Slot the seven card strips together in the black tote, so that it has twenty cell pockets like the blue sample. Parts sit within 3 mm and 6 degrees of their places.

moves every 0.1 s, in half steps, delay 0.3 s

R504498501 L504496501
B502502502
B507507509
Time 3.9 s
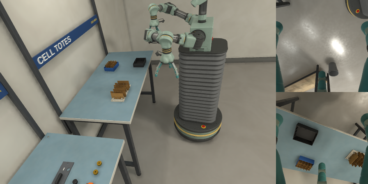C537 R519649679500600500466500406142t500418647i571541647m429541647e560605734 L526658513500600500534500594142t500582647i571459647m429459647e506613578

B513515517
B519523526
B526531534
L494506490 B531537541
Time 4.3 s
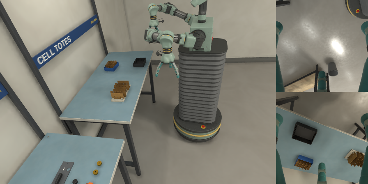C537 R516649677500600499467499405142t500418647i571541647m429541647e558605732 L527657510500600500533501595142t500582647i571459647m429459647e505613576

B535542546
B538546551
B541550555
B542552558
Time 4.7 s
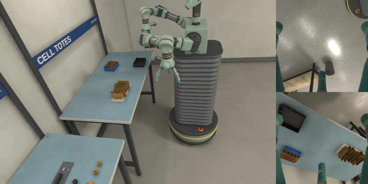C537 R495649655501600500478500402142t500418647i571541647m429541647e534605717 L524658491500600500522500597142t500582647i571459647m429459647e497613556

B543553559
B543553559
B542552557
B539549554
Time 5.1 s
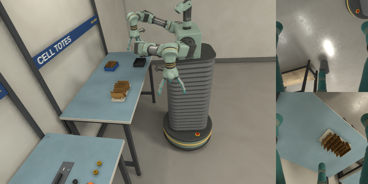C537 R470649619500600500494500400142t500418647i571541647m429541647e498605687 L525658462500600500506500600142t500582647i571459647m429459647e488613522

B536545549
B533540544
B528533538
B522526530
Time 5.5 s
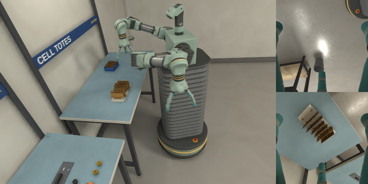C537 R450649577501600500511500401142t500418647i571541647m429541647e467604650 L531659432500600500489500599142t500582647i571459647m429459647e485612485

B517519522
B511512513
B504505505
hold
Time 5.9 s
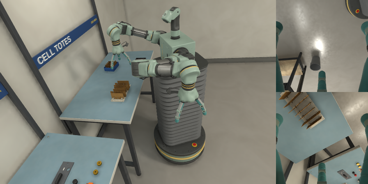C537 R442649550500600500522500402142t500418647i571541647m429541647e449604622 L538659414500600500478500598142t500582647i571459647m429459647e486612461

hold
hold
hold
hold
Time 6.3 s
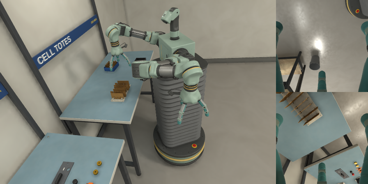C537 R442649547500600500523500403142t500418647i571541647m429541647e446605616 L539658413500600500477500597142t500582647i571459647m429459647e486612455

hold
hold
hold
Ri499500499m501500499 L503496505
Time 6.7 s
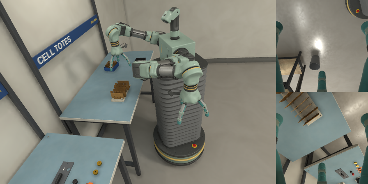C537 R441649546500600500523500403142t500418647i571541647m429541647e446605615 L539659412500600500477500597142t500582647i571459647m429459647e486613455

Ri490494503m511494503
Ri484491505m516491505
Ri484491505m516491505
Ri484491503m516491503
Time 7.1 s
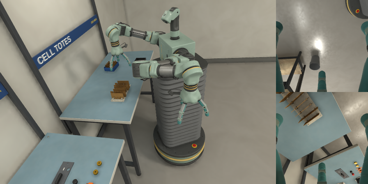C537 R441649547500600500523500403142t500418647i570540647m430540647e446605615 L539658412500600500477500597142t500582647i571459647m429459647e486613455

Ri484491502m516491502
Ri484491501m516491501
Ri484491500m516491500
R501498502i484491499m516491499
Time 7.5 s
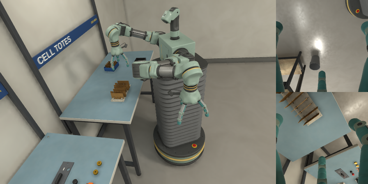C537 R441649546500600500523500403118t500418647i552530652m449530652e446605615 L539659412500600500477500597142t500582647i571459647m429459647e486613455

Ri484491498m516491498
Ri485491497m515491497
Ri485491496m514491496
Ri487492496m513492496
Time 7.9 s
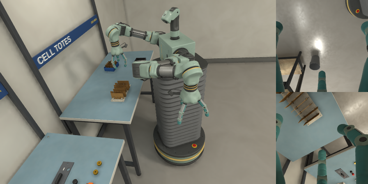C537 R441649547500600500523500403086t500418647i531518652m469518652e446605615 L539658412500600500477500597142t500582647i571459647m429459647e486613455

Ri490494497m510494497
hold
hold
R505496505
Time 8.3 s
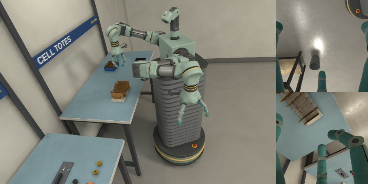C537 R441649547500600500523500403064t500418647i516509648m483509648e446605615 L539658412500600500477500597142t500582647i571459647m429459647e486613455

hold
hold
hold
hold
R499510512500492500500
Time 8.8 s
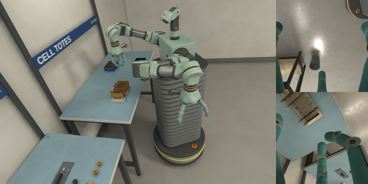C537 R441649547500600500523500403057t500418647i512507647m488507647e446605616 L539658412500600500477500597142t500582647i571459647m429459647e486613455

R494524521500484500500
R489542534500472500500
R486556546500462500500
R481564555500456500500
R478570558500454500500
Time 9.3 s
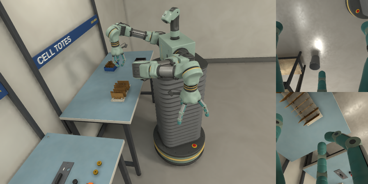C537 R441650548500600500527500404057t500418647i512507647m488507647e446605617 L539659412500600500477500597142t500582647i571459647m429459647e486613455

R478572558500452500500
R481572557500452500500
R479570554500454500500
R479568554500454500500
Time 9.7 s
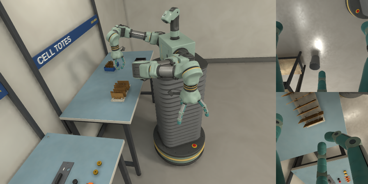C537 R438661556500600500548500412057t500418647i512507647m488507647e444612625 L539658412500600500477500597142t500582647i571459647m429459647e486613455

R479568556500454500500
R479568556500452500500
R479568556499452502500
R479568556498452501500
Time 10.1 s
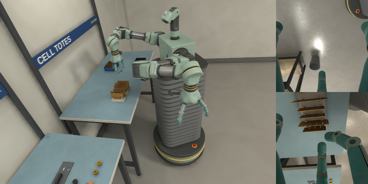C537 R434673565501600500570500429057t500418647i512507647m488507647e444618634 L539658412500600500477500597142t500582647i571459647m429459647e486613455

R479570556500454500500
R479574554500456500500
R480580551500460500500
R484582543500464500500
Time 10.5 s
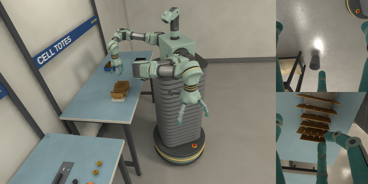C537 R429686575500600500589500454057t500418647i512507647m488507647e445626645 L539658412500600500477500597142t500582647i571459647m429459647e486613455

R492572531500476500500
R498556516
R500532506499496502500
R501514502
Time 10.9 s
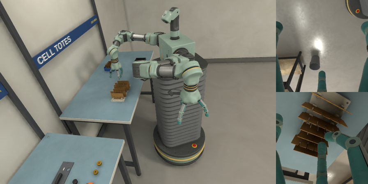C537 R426698582501600500596499473057t500418647i512507647m488507647e446631649 L539658412500600500477500597142t500582647i571459647m429459647e486613455

hold
hold
hold
hold
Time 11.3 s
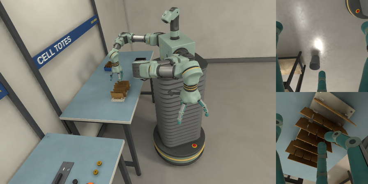C537 R426705584500600500598500479057t500418647i512507647m488507647e447635650 L539658412500600500477500597142t500582647i571459647m429459647e486613455

hold
R502498501
R502498499
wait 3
R506512510
R511526520
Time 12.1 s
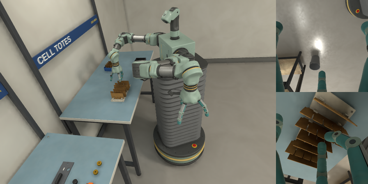C537 R426706583500600500598500478057t500418647i512507647m488507647e447636650 L539658412500600500477500597142t500582647i571459647m429459647e486613455

R513540522
R511544520
R509542513
R506534508
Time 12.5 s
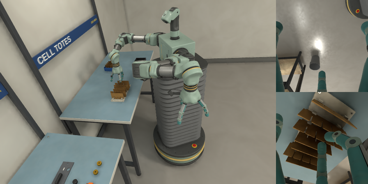C537 R426708585500600500598500478057t500418647i512507647m488507647e447637651 L539658412500600500477500597142t500582647i571459647m429459647e486613455

R503520505
R501508502
hold
hold
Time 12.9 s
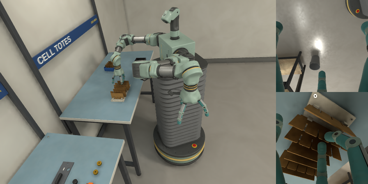C537 R428715587500600500598500478057t500418647i512507647m488507647e448641653 L539658412500600500477500597142t500582647i571459647m429459647e486613455

hold
Ri492495496m508495496
hold
Ri492495496m508495496
Ri492496496m508496496
Ri491497496m509497496
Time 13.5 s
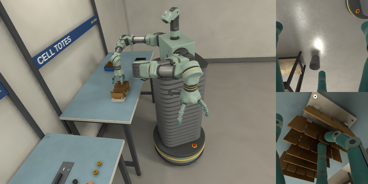C537 R427716587500600500598500478056t500418647i511506646m489506646e448642653 L539658412500600500477500597142t500582647i571459647m429459647e486613455

Ri490499495m510499495
Ri489500495m511500495
Ri487501494m513501494
Ri487501494m513501494
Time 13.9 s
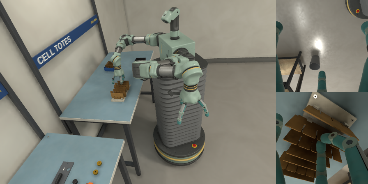C537 R427716587500600500598500478048t500418647i507502644m493502644e448642653 L539658412500600500477500597142t500582647i571459647m429459647e486613455

hold
hold
R504476501
R504450501
R504412501
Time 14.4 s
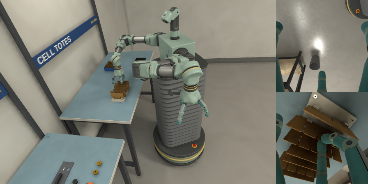C537 R427716587500600500598500478048t500418647i506503644m494503644e448642653 L539658412500600500477500597142t500582647i571459647m429459647e486613455

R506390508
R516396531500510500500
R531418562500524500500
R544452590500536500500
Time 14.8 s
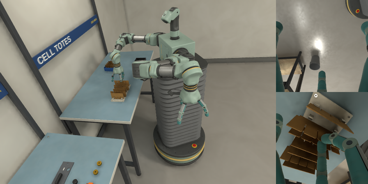C537 R428707587500600500598500478048t500418647i506503644m494503644e448638653 L539658412500600500477500597142t500582647i571459647m429459647e486613455

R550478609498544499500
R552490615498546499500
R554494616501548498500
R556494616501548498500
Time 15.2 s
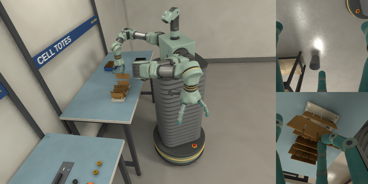C537 R432695597499600500594501465048t500418647i506503644m494503644e453631662 L539659412500600500477500597142t500582647i571459647m429459647e486613455

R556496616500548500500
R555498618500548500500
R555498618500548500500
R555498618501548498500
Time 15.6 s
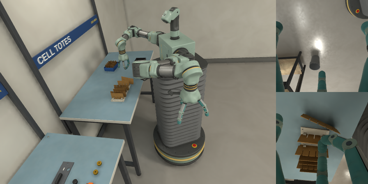C537 R441694616500600499581500441046t500418647i504504644m496504644e467632679 L539658412500600500477500597142t500582647i571459647m429459647e486613455

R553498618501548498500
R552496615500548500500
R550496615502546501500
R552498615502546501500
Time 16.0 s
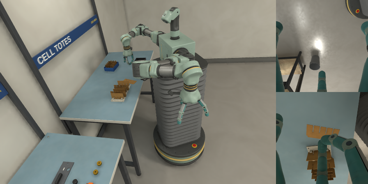C537 R450694636500600499561499421046t500418647i504504644m496504644e486636694 L539658412500600500477500597142t500582647i571459647m429459647e486613455

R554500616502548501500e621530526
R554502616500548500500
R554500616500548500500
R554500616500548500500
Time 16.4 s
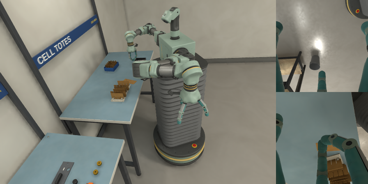C537 R458694656499600499538500407046t500418647i504504644m496504644e508639703 L539658412500600500477500597142t500582647i571459647m429459647e486613455

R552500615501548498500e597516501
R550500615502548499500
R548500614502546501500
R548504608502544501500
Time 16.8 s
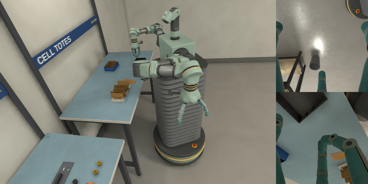C537 R467694675499600499510499401046t500418647i504504644m496504644e528644706 L539658412500600500477500597142t500582647i571459647m429459647e486613455

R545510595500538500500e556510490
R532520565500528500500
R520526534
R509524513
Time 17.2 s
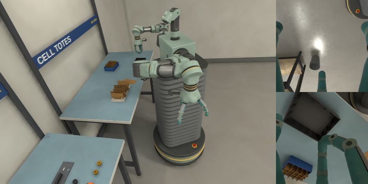C537 R474695694499600499484499401046t500418647i504504644m496504644e543646705 L539658412500600500477500597142t500582647i571459647m429459647e486613455

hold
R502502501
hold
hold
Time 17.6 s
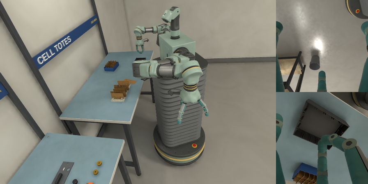C537 R477699700499600499475499403046t500418647i504504644m496504644e548648704 L539658412500600500477500597142t500582647i571459647m429459647e486613455

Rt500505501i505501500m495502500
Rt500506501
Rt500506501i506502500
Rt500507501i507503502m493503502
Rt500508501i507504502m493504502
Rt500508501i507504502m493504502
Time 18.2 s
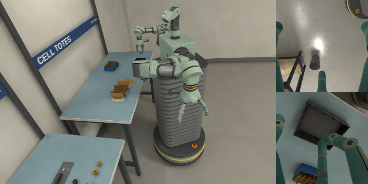C537 R477700701499600499475499403047t500422647i507504643m493505643e548648704 L539658412500600500477500597142t500582647i571459647m429459647e486613455

Rt500507500i507504502m493504502
Rt500507500i507504502m493504502
Rt500507499i507504501m493504501
Rt500507499i507504501m493504501
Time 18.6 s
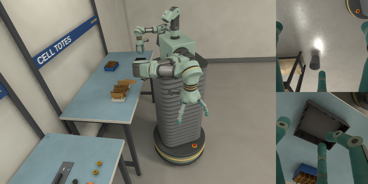C537 R477699701499600499475499403052t500431649i514508645m486508645e548648704 L539658412500600500477500597142t500582647i571459647m429459647e486613455

Rt500507499i507504501m493504501
Rt500507499i507504501m493504501
Rt500506499i507504501m493504501
Ri507504500m493504500
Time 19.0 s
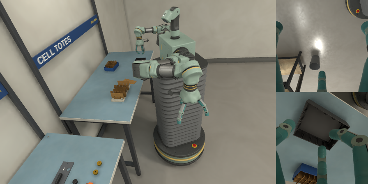C537 R477699701499600499475499403058t500440648i522513647m478513647e548648704 L539658412500600500477500597142t500582647i571459647m429459647e486613455

Ri507504500m493504500
Ri507504500m493504500
Ri507504500m493504500
R503498497i507504500m493504500
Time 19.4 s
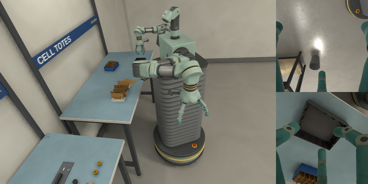C537 R477699701499600499475499403064t500447647i530517648m471517648e548648704 L539658412500600500477500597142t500582647i571459647m429459647e486613455

Ri507504499m493504499
Ri507504499m493504499
Ri506504499m494504499
R502496501
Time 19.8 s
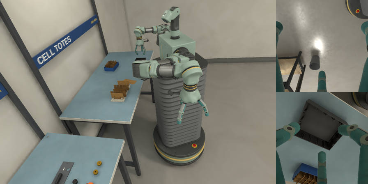C537 R477699701499600499475499403076t500447647i537521648m463521648e548648704 L539658412500600500477500597142t500582647i571459647m429459647e486613455

hold
B500503500
Rm499500500 B499511500
B498522500
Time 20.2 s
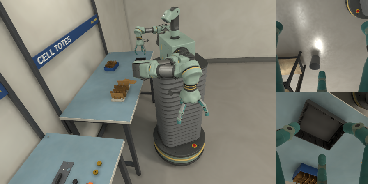C537 R477700700499600499475499403087t500447647i544526647m456526647e548648704 L539658412500600500477500597142t500582647i571459647m429459647e486613455

B497534500
B496545500
B495553500
B494559500
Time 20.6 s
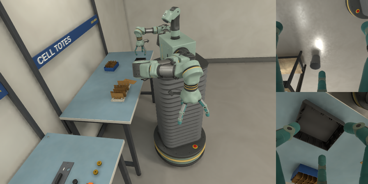C537 R478700697499600499475499403088t500447647i545526647m455526647e550648699 L540657410500600499477501597142t500582647i571459647m429459647e488613450

B494562500
B494563500
B494562500
B494559500
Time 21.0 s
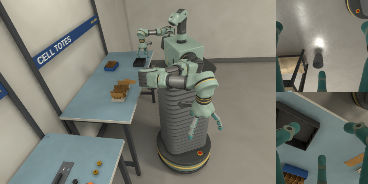C537 R486699675499600500475499403088t500447647i545526647m455526647e557648678 L548659386500600500477500597142t500582647i571459647m429459647e495613429

B495553500
B496546500
B497536500
B498525500
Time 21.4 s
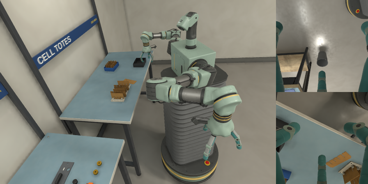C537 R495699649499600499475499403088t500447647i545526647m455526647e565648653 L556658361500600500477500597142t500582647i571459647m429459647e503613405

B499512500
hold
hold
hold
